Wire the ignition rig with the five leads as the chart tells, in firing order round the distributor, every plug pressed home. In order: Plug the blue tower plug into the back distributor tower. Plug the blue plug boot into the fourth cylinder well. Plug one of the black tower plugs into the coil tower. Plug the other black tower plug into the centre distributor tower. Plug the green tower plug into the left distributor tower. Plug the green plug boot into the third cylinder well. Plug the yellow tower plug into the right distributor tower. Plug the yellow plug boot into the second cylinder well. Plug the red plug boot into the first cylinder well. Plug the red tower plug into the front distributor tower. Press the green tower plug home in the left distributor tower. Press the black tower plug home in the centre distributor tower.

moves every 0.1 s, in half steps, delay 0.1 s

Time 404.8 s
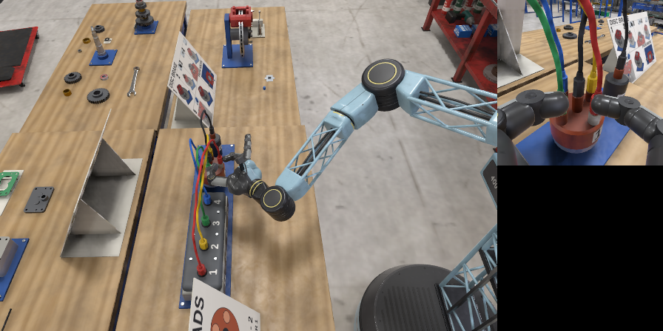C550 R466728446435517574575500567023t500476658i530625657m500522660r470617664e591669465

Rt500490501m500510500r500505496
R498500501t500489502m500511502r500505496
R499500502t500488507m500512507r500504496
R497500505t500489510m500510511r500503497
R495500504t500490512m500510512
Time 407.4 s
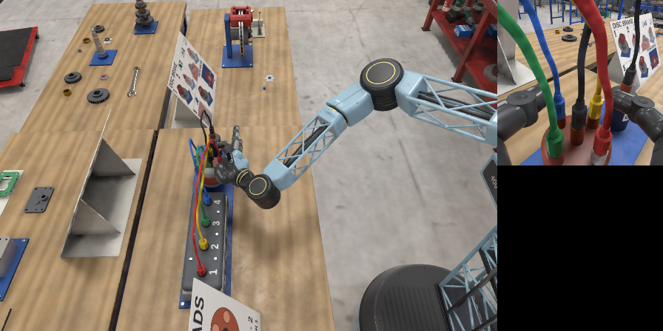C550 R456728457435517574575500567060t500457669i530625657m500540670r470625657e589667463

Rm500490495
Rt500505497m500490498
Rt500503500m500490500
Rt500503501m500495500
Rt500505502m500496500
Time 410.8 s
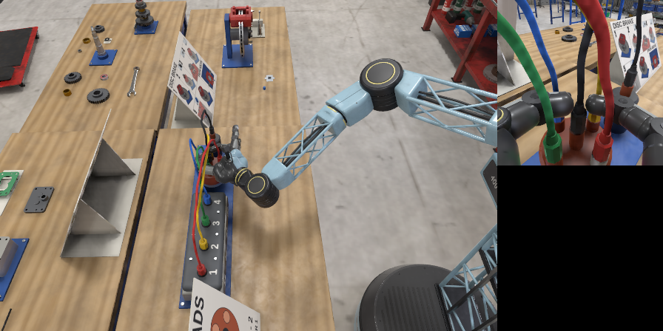C550 R455728458435517574575500567011t500482658i530625656m500515660r470624657e589667463

Rt500504500m500495500
Rt500502499i500499501m500496498
Rt500509494i500494505m500485491r500497502
Rt500515490i500493506m500476483r500493506
Rt500517489i500493506m500473481r500491508
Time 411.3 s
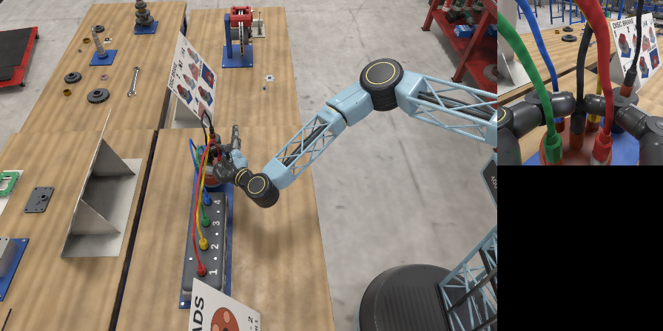C550 R455728459435517574575500567004t500484658i530622659m500511660r470621660e589667463

Ri500492506m500474482r500492506
Ri500492506r500494504
R500502500i500492506r500495504
R502504499i500492505r500494504
R502506499i500492505r500494504
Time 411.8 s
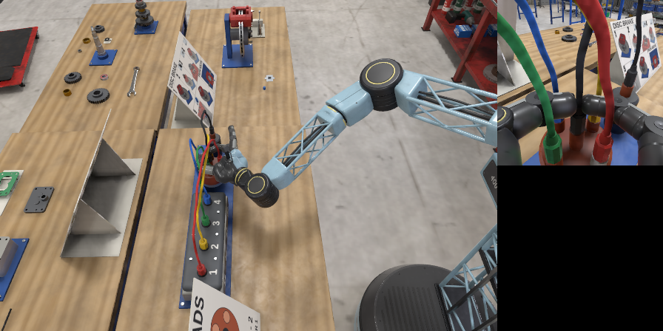C550 R455729459435517574575500566003t500485657i530611668m500511659r470610669e589668463

R502508499i500492505r500496502
R502510499i500492505r500498501e502512499
R500514500r500498501
R500516500i500497501r500496502
hold
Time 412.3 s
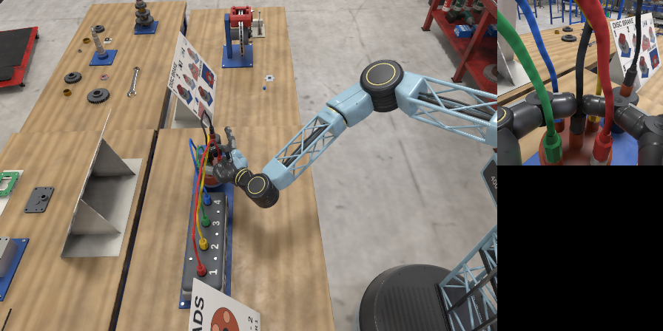C550 R455729459435517574575500566003t500485657i530600675m500511659r470604672e589669463

R502516499i500499500m500474483
R502518499i500497501r500497501
hold
Ri500496502r500497501
Rr500496502
hold
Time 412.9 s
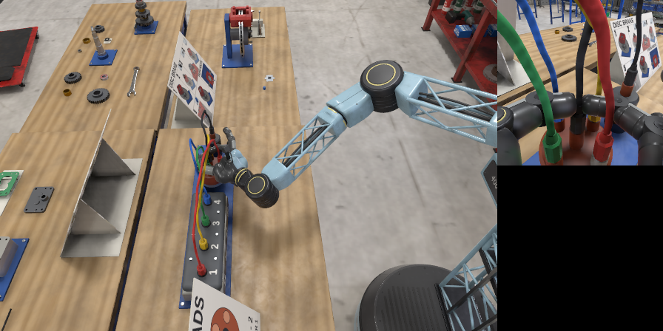C550 R455729459435518574575500566003t500485657i530595676m500511659r470597675e589669463

R500516500
R500514500
R500510500
R500508500
R502506499
R502504499
hold
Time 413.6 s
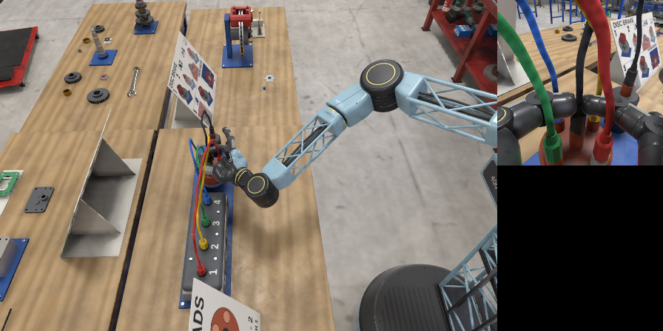C550 R455729459435518574575500566003t500485657i530594677m500510659r470595676e589668463

hold
R500502500t500513494i500503498m500478487r500502499
R500500500t500498506i500515492m500497503r500514492
R501496498t500479514i500520488m500519511r500522487
Rt500471514i500521487m500530512
R501498498t500471510i500517487m500536512r500516489
R505500494t500482504i500512491m500521506r500511491
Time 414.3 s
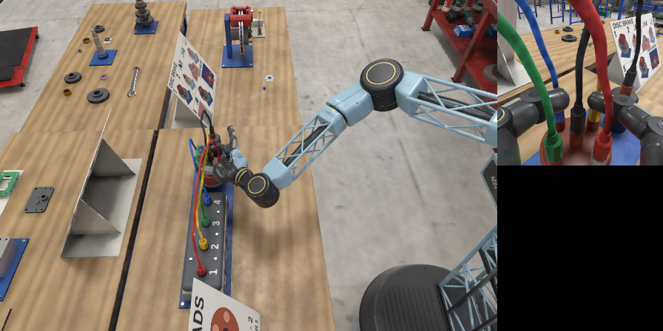C550 R455728458435518574575500566031t500471668i530613666m500525669r470614666e589668463

R504500493t500484502i500507494
R500502492t500485500m500501500
R497502490t500487498m500499500
R498500488t500486499i500503497
R501500483t500485500i500503497
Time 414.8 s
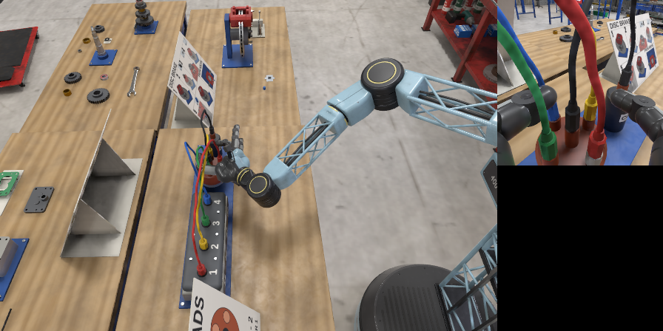C550 R457728459435517574575500566061t500461669i530621660m500545675r470625657e590668464

R506498484t500489501i500505496
R513500488t500499502
R516500485t500504503i500503497
R517500480
R518498478
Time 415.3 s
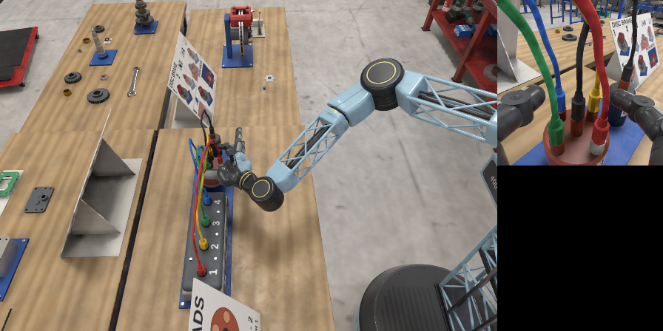C550 R459728454434518573575500567072t500450672i530625657m500544675r470625657e590668464

R520498477
R522500477
R520500477e504510501
R519500480
R515500481
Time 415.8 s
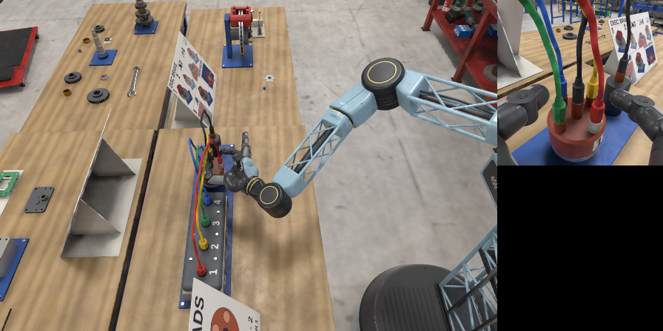C550 R464728449434518573575500567069t500453673i530625657m500544675r470625657e591668465

R514500485
R508500491
R503500497
hold
hold
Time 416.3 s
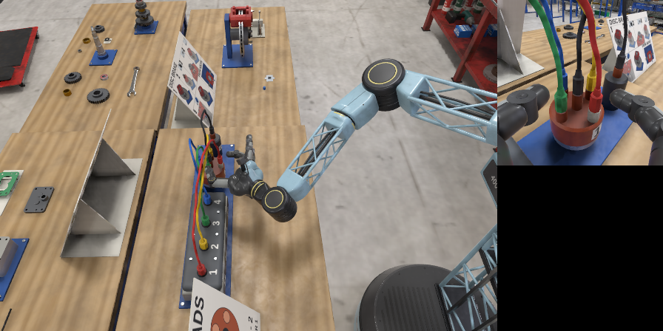C550 R467728446434518574575500567068t500453673i530625657m500544675r470625657e591669465

R508498500500498500500t500497503m500504503
R519496501499494498500t500493503m500507503
R530494502497488497500t500490502m500510502
R537494499495484497500t500489501m500510501
R546492495494480495500t500488500m500511500
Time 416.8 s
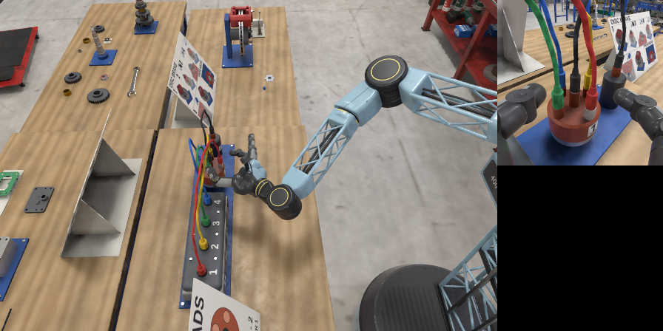C550 R471727445431519569571499571083t500446676i530625657m500552678r470625657e597665470

R549490490494476493500t500488500m500512500
R549486481494474493500t500488500m500512500e563462544
R545486474495474491500t500487500m500512500
R538486466495474491500t500487500m500511500
R534484461495474491500t500487500m500511500
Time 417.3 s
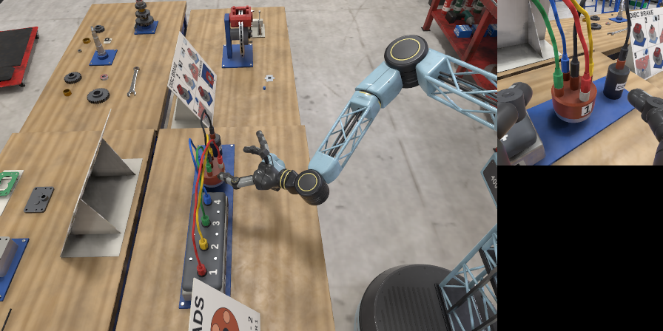C550 R482725441420526555556500583115t500431676i530625657m500568678r470625657e609658479

R534484459496474493500t500490500m500511500
R532484459496474493500t500488500m500512500
R530484454496474493500t500491501m500511500e537462518
R529484450495476491500t500490500m500508500
R523484445498476492500
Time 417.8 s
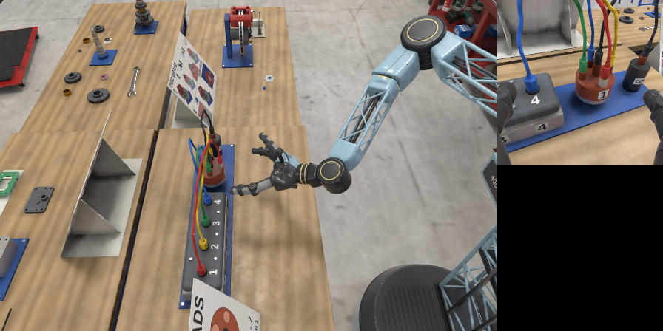C550 R491721429412534533535500594153t500412676i530625657m500589678r470625657e620645485

R519486444498478492500
R515490444498480494500
R513490444498482494500e499478498
R508492450498484494500
R506492458499486496500
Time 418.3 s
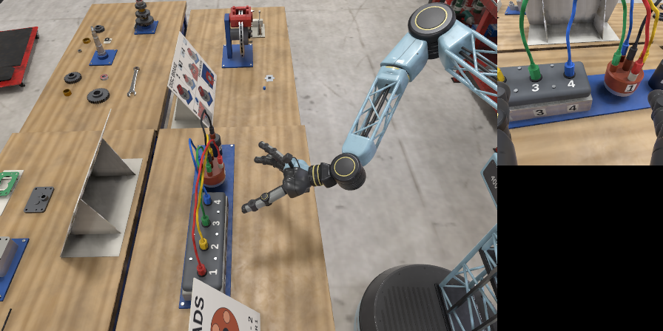C550 R495718416409538518519499598153t500407676i530625657m500591678r470625657e621639485

R503494468499490498500
R502498479499494498500
R500498487499496498500
hold
hold
